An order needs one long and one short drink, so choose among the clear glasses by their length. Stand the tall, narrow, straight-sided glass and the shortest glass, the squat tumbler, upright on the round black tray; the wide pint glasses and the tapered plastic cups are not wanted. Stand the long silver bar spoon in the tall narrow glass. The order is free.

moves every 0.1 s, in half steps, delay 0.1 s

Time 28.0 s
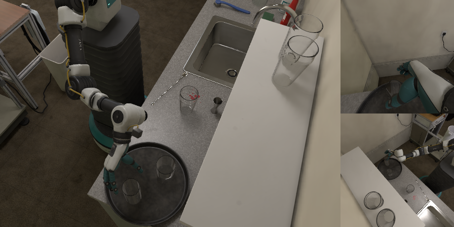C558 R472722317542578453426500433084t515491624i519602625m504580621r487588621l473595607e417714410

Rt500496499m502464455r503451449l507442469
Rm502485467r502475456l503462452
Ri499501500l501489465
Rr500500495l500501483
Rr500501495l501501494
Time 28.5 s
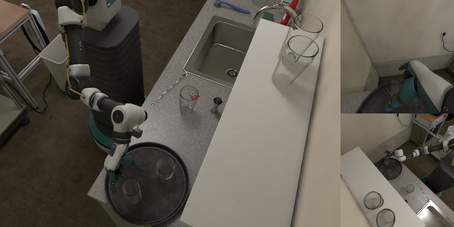C558 R472722317542578453426500433072t515488623i515606623m506544575r490540570l478539563e417714410

R500496508500498500500t501508502i500488502
R508498523501492504500t501512502
R515500540502484509500t500512501i500487500r500500499
R524506559502476513500t500510498i500489491
R531508574503468518500t500509493i500488486
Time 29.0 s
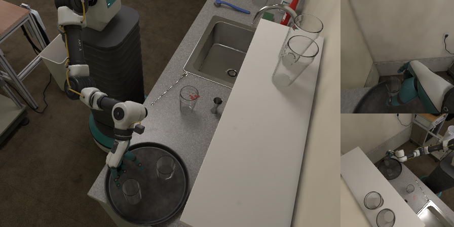C558 R475722323542580457432497426049t515501624i515588624m506544575r490540566l479539559e415716411

R534510585505464520500t500511486i501489484
R533510589505462518500t500511484i501490490
R531512592506462516500t501512488i501489496
R531514592506460516500t501513494i501490499
R529514594506460514500t501510498i501495500
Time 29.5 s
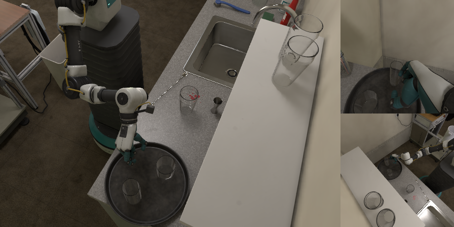C558 R482726344540587473458491409022t516520607i517570608m506544575r490540566l479539559e410723417

R527514593507460512500t501509500i501495500
R526514595507460512500t499497500i500498499m500500499
R526514595505460510500t500494500i500499500
R525514595505458510500t501500500i500498500
R522516596508458509500t501503500
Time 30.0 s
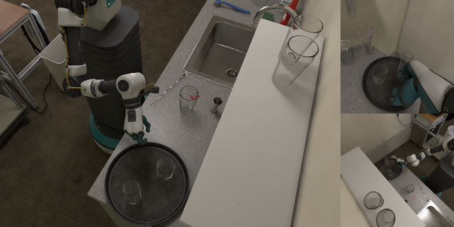C558 R487731367538592490491493401018t517522607i517566608m506543574r490540566l479539559e407729425

R521514594508458507500m500500501
R520514595507458504500t500504500
R519514593507458504500t500503499i501497499m500501500
R518514595507458504500t500500499i500499500m500501500
R517514592508458502500t500501499i500498499m500500499
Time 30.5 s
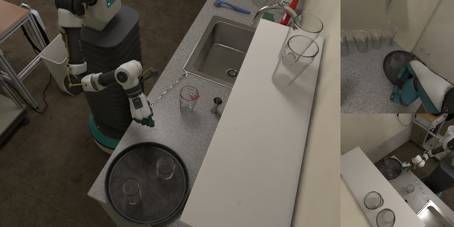C558 R491735389534594507525498403011t517528606i518563607m506544574r490540566l479539559e406735434

R516516594508458500500t500500501i499501500m500499500
R515516592506458500500t500502501
R515516592506458500500m500500501
R513516591507458498500
R514518589507458496500
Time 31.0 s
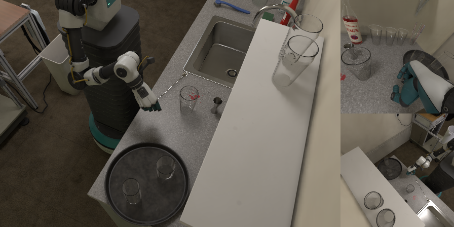C558 R494739411528593523556503417009t517529607i518564607m506543574r490540566l479539559e405740446

R514518589507456496500
R514520587507456496500
R515522584506458493500
R514526579504460493500
R516528573502460492500
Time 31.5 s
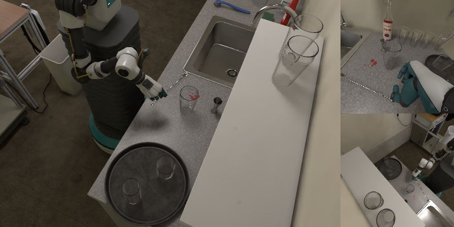C558 R496745432522591536581504442009t517529607i518564607m506543574r490540566l479539559e405744459

R516532565502462494500
R518542553501466496500
R515548540499472496500
R511548526499482496500
R504542514499490498500
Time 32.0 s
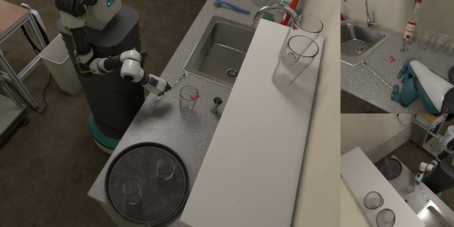C558 R499755443516590541593500464009t517529607i518564607m506543574r490540566l479539559e406745468

R502524507
R501508502
hold
hold
hold
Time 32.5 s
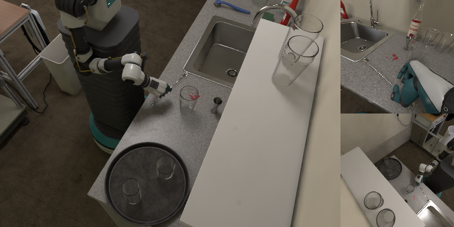C558 R499758444515590541594500466009t517529607i518564607m506543574r490540566l479539559e405745470

hold
R502498501
R504500501
hold
hold
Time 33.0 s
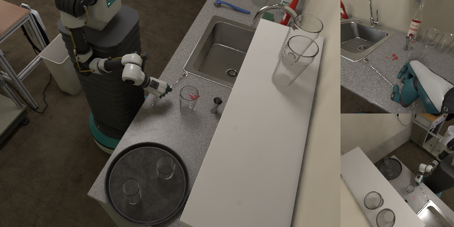C558 R499758444515590541594500466009t517529607i518564607m506543574r490540566l479539559e405745470

hold
R501516502
R503534503500502500500
R503548503
R503546503
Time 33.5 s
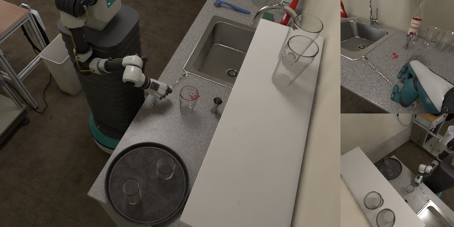C558 R500764444516590541594500465009t517529607i518564607m506543574r490540566l479539559e404745471

R501540502
R501530502
R501516502
hold
hold
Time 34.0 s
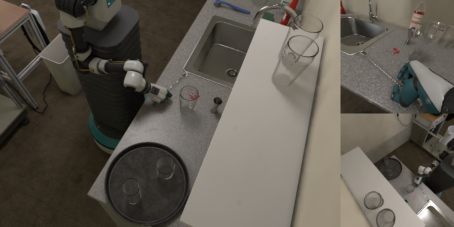C558 R500770444516590541594500465009t517529607i518564607m506543574r490540566l479539559e403745473

hold
R500500500
R502504501
R502508501
R501508502
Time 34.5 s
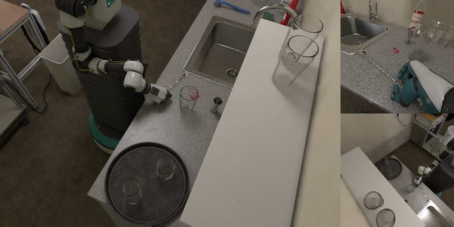C558 R500771444516590541594500465009t517529607i518564607m506543574r490540566l479539559e403745473

R501508502
R501508502
R501510502
R501498502
R501496502
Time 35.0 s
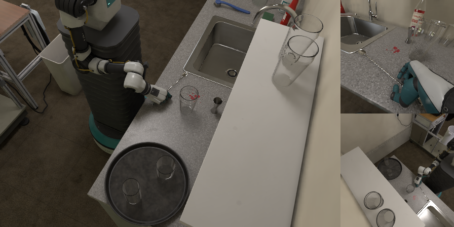C558 R500772444516590541594499465009t518530606i518564607m506543574r490540566l479539559e403745473

hold
R502498501
hold
hold
hold
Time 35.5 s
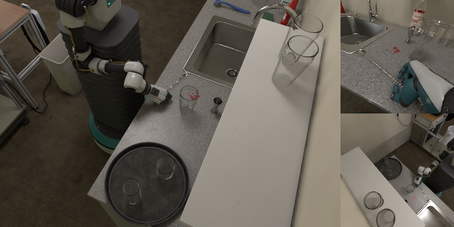C558 R500772444516590541594500465009t518530607i518564607m506543574r490540566l479539559e403745473

R501500502
Rt500505500i501496501
hold
Ri501495500
Ri500494500
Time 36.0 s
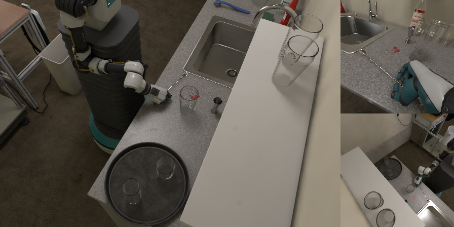C558 R500772444516590541594500465003t518534606i519561608m506543574r490540566l479539559e403745473

R502500501
Rt499497500i500495500
Ri501495500
Rt500498500i500499500
R499500502t501505498i501496497m500500499r500500499l500501499
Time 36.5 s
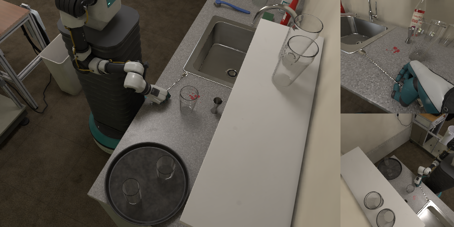C558 R500772444516590541594500465001t518533606i519554608m506543574r490540566l479539559e403745473

Rt501510496i502492495m500500497r500500497l500500498
R501500502t501513494i502490493l501500497
Rt500509496i501492495m500500497r500500497l501501497
Rt500508496i499495497m500500497r500500497l501501497
Rt501509495i500495498m500500497r500500497
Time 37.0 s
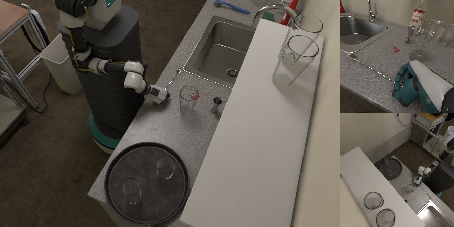C558 R500772444516590541594500465000t518536606i519551605m506544570r490540562l479540555e403745473

Rt501510494i501493497m500500497r500500497l500500498
Rt501511493m500500497r500500497l500500498
Rt501513493i501491495m500500497l500500498
Ri499492496m500500497r500501497l500501498
hold
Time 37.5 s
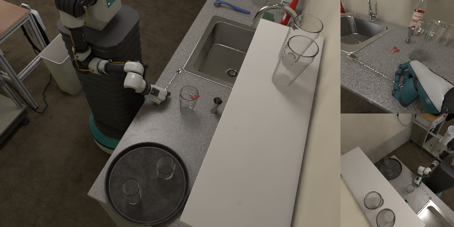C558 R500772444516590541594500465000t518536606i521550605m506544566r490540558l479540552e403745473

Rt502513492m500501498
Rt502512494i502491496m500501498r500501499l500501499
hold
Rr499502499
R499502502t502514493i502491495
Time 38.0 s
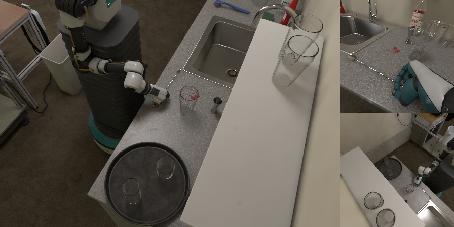C558 R500772444516590540594499465000t518538606i520548606m506545563r490542556l478542551e403745473

hold
Ri502490494
hold
hold
R500498500
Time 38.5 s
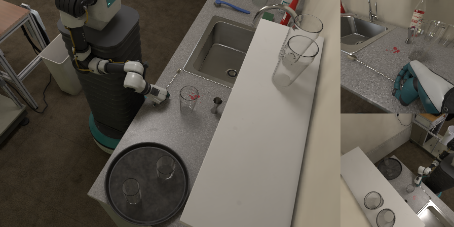C558 R500772444516590540594499465000t518538607i520549606m506545563r490543556l478542551e402745473

R499490498
R498482491
R498478487t501511494i501492495
R499482489t502512493i502491494
Ri502490493
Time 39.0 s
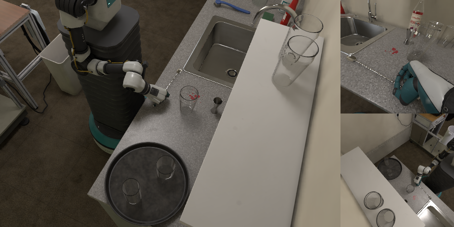C558 R499769442515590540594500465000t517540606i520549607m506545563r490543556l478542551e401745469

R501496502t502512493
hold
hold
R499498502498502501500t502510494i502493495m500500501r500500501l500500501
R497496503495504503500t501506497i500498498m500498504r501497503l500500503
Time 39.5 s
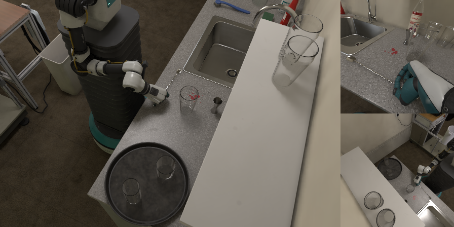C558 R499769442516590540594500465000t517540606i520549607m506545563r490543556l478542551e401745469

R497496503495504503500t500493500i498513500m500499506r501497506l500499505
Rt500490502i498514501m500500509r500499505l501497507
Rr500500504l501498505
Rt500495500m500500505r500500502
Rr500500502l500500502
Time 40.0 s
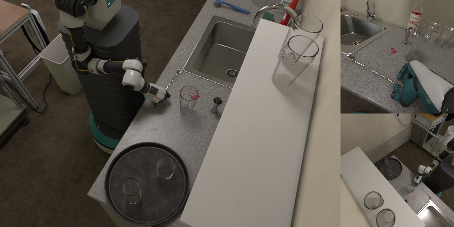C558 R498769442515591538593500463008t517531607i518563608m507544573r490540563l479539558e402745471

Rr500500502
R501504502r500500502
R501512502r500500502
R501512502
hold
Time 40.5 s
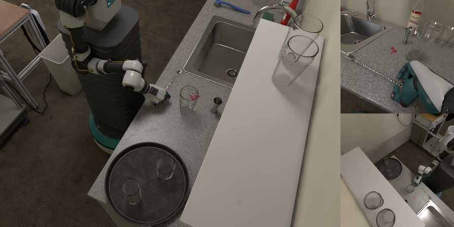C558 R498770442515591538593500463008t517530606i518564608m507543574r490540566l478539560e402745472

hold
hold
R501500502
R501502502
R501504502
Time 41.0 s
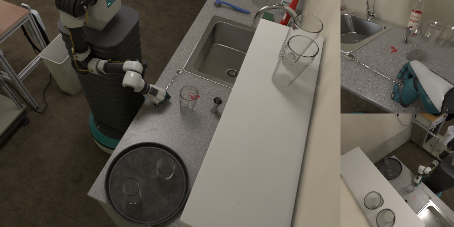C558 R498771442515591538593500463008t517530606i518564608m507543574r490540566l478539560e402745472

R500506500
R500506500
R500506500
R501506502
R501498502
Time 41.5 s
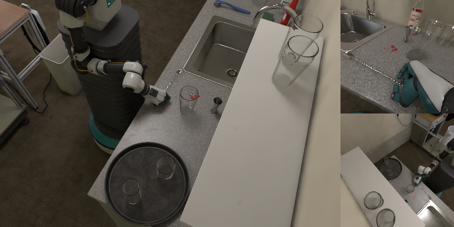C558 R498772442515591538593500463008t517530606i518563608m507543574r490540566l478539560e401745472

Ri500501500
Rt500499501
hold
hold
hold
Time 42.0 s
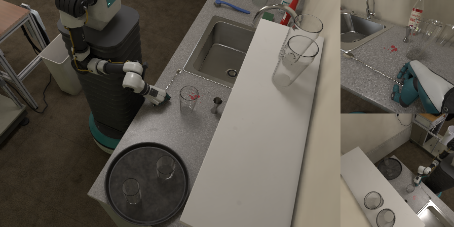C558 R498772442515591538593500463009t517530606i518564608m507543574r490540566l478539560e401745472

hold
hold
R501500502
hold
Rt500502500i500498500
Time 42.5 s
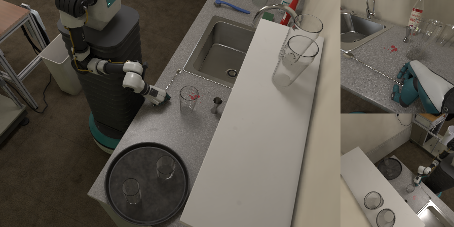C558 R498772442515591538593500463009t517530606i518564608m507543574r490540566l478539560e401745472

Rt500505500i500495500
hold
Ri501495500
R502502501i501495500
Rt500501500i501495500
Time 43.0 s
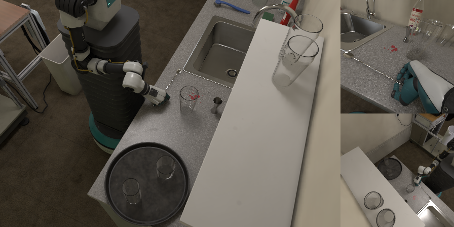C558 R498772442515591538593500463001t518535606i519558608m507543574r490540566l478539560e401745472

Rt499497500i500495500
R501500502t499496500i500495500
Rt500499500i500499500
Rt500503500i500499499m500500499r500500499l501500499
Rt501506499i501498498m500500497r500500497l501500497
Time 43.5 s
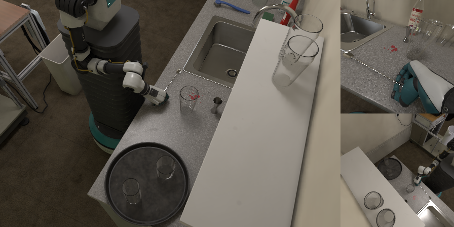C558 R498772442515591538593500463000t518534606i519553607m507543574r490540566l479539560e401745472

hold
R502500501t500504499i500497499m500500497r500500497l501500497
Rt500502500i500498500m500500497r500500497l501500498
Ri500499500m500500497l500500498
Ri500498499m500500497r500500497l500500498
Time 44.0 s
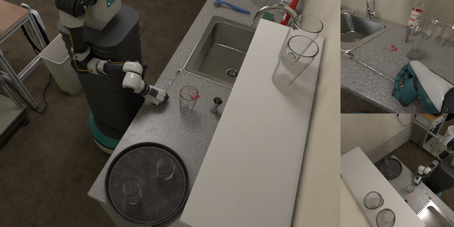C558 R498772442515591538593500463000t518537606i519552607m507543569r490540561l479539555e401745472

Rt499502499m500500497r500501498
Rt499503499l500501498
Ri501497498m500501498r499501498
Rm500501498l500501498
Rt500505497i501496497r500501498
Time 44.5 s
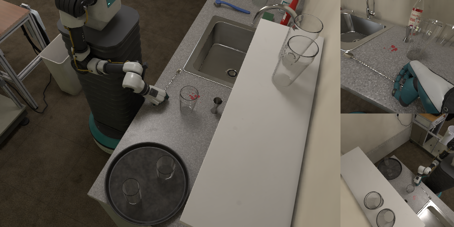C558 R498772442515591538593500463000t518537606i520552607m507544565r490541558l479540553e401745472

Rt500508496i501493496m500501498l500501499
Rr500501499l500501499
R502502501t500509496i501492495r499501499
hold
hold
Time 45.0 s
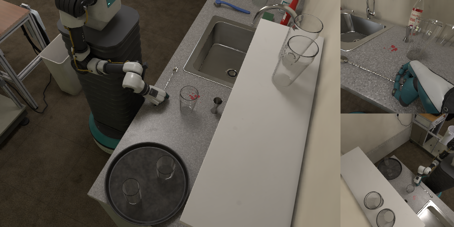C558 R498772442515591538593500463000t518537606i524551607m507545563r490543557l478542551e401745472

R502496501i497492495r500501499
R501492498
R496486491
R496480484498500501500t503507496i500493496m500500499
R497474474493498504500t503505498i500495497
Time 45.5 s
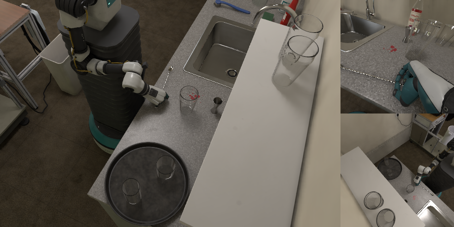C558 R498771440515591538593500463000t516537606i519552608m507545563r490543556l478542551e400745469

R502470465486494506500t503504498i500496498
R505458447476490510500m500500501
R505444433470488510500
R504430422465488513500
R501424419463488512500
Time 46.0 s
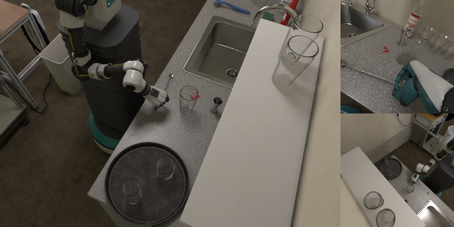C558 R498761426506598521595500470000t518537606i519552608m507545563r490543556l478542551e406744457

R500418421461488512500
R499416425459488511500
R499416433459490513500
R500416444457490512500
R501416454457492510500i501496497
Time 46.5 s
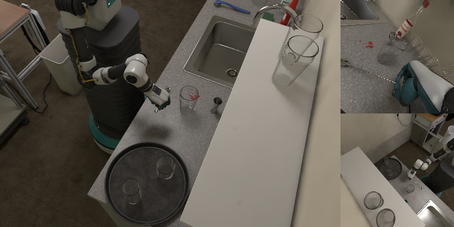C558 R497742407497599488598500478000t518537606i519552608m507545563r490543556l478542551e418740446

R500414463457494510500t501506497i501495496
R499410468457494510500t501505498i501496497m500500499
R498410472457494510500t501506497i501495497
R496420472458490509500t501505497i501497498
R494432471460486507500t501506497i501496498
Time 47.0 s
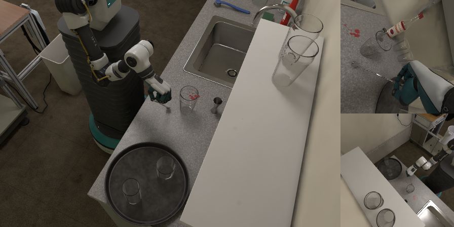C558 R497722397492589455599501484000t518537607i519551607m507545563r490543556l478542551e434737448

R491444468460480507500t501507496i501495498
R489448466460480507500t500504497i500498499
R488448461460480509500
R490444457462484510500t500505497m500500501
R490438449461488512500
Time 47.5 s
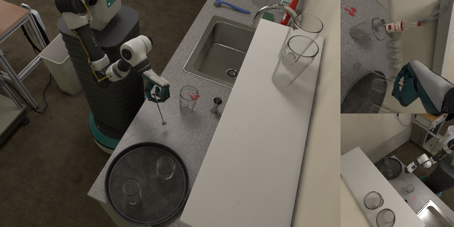C558 R495708387497569428600504499000t518537607i519551607m507545563r490543556l478542551e434735442

R491432439461492512500
R492430427468500511500
R492428419477508508500i501496499
R491428410486516504500i500497499
R488432407491522502500
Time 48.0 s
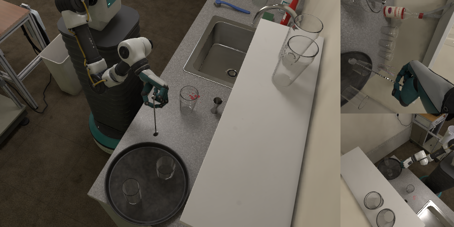C558 R493692368491551414599511496000t518537607i520551607m507545563r490543556l478542551e434726427

R484436404496524499500t501507496i501496498m500500499
R480438405501526498500t501508495i501495497
R474440403501524498500t501509495i501494497
R468444401501522498500t501510494i501493496
R464450402501520498500
